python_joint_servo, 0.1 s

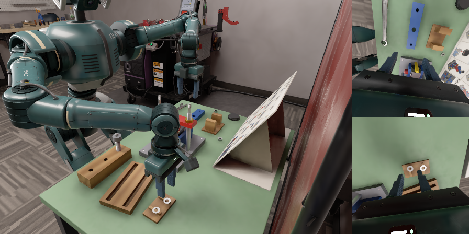R joints 85 32 -90 66 -93 85 -146, 582 -228 71, 0 0 -100, -1 -100 0, 36. L joints 112 47 -109 115 -78 82 -29, 408 183 160, 0 0 -100, 100 -5 0, 65. Torso joints 355. Base. Camera 827 -572 522, -47 74 -49, 84 54 1
right.servo_j([1.475, 0.563, -1.570, 1.149, -1.624, 1.489, -2.548])
right.gripper.move(0.036)
left.servo_j([1.946, 0.823, -1.896, 2.005, -1.359, 1.423, -0.500])
left.gripper.move(0.065)
torso.move(0.355)
base.move(0.000, 0.000, 0.000)

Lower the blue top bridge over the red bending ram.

right.servo_j([1.473, 0.562, -1.571, 1.147, -1.625, 1.487, -2.549])
left.servo_j([1.899, 0.874, -1.938, 2.016, -1.429, 1.378, -0.517])
left.gripper.move(0.062)
torso.move(0.356)
